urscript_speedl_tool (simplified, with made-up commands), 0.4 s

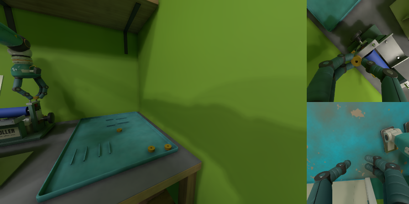R 99 700 -466, 0 100 0, -41 0 91, 33, tips 0 -26 146, 12 24 147, -12 24 147. L -578 68 493, 3 100 5, -28 6 -96, 14, tips 0 15 143, 12 -17 145, -12 -15 145. Base. Head 46 11. Camera 1047, 0 19 98, 100 0 0

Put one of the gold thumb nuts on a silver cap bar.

right: speedl(in_tool([0.000, 0.000, 0.000, 0.00, 0.00, 0.00]), a=5)
right: rq_move(188)
right: set_thumb([0.000, 0.000, 0.000])
right: set_index([0.000, 0.000, 0.000])
right: set_middle([0.000, 0.000, 0.000])
left: speedl(in_tool([-0.001, -0.007, 0.005, 0.00, 0.00, 0.00]), a=5)
left: rq_move(255)
left: set_thumb([0.000, 0.000, 0.000])
left: set_index([0.000, 0.003, -0.002])
left: set_middle([0.000, 0.004, -0.002])
set_base([0.000, 0.000, 0.000])
set_head([0.00, 0.00])
